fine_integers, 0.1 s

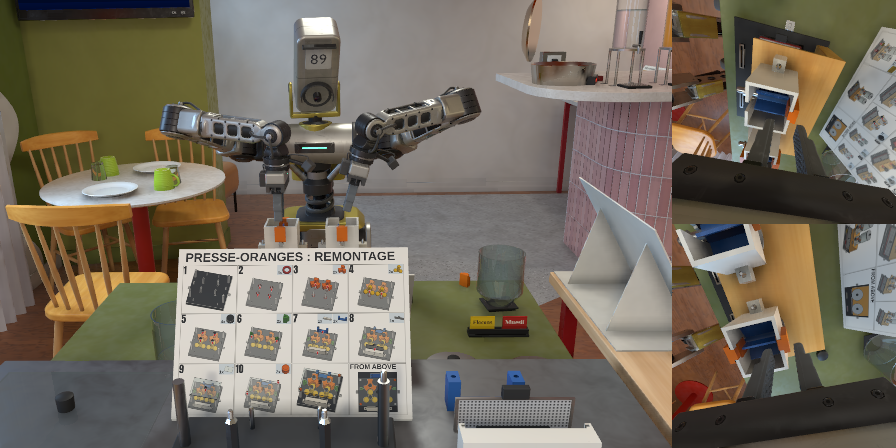R 401 -78 289, 0 -1 -100, 100 -1 0, 26. L 387 99 308, -1 -28 -96, 100 -1 -1, 26. Base. Camera 1909 116 762, -95 -3 -31, -3 100 -2
40091,-7820,28879,22253,22059,-93,2609,38730,9866,30847,20834,20686,-3087,2609,0,0,0

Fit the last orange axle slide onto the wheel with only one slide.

40063,-7769,28895,22249,22055,-109,2609,35387,13666,32729,20870,20340,-4276,2609,-25,3,-4
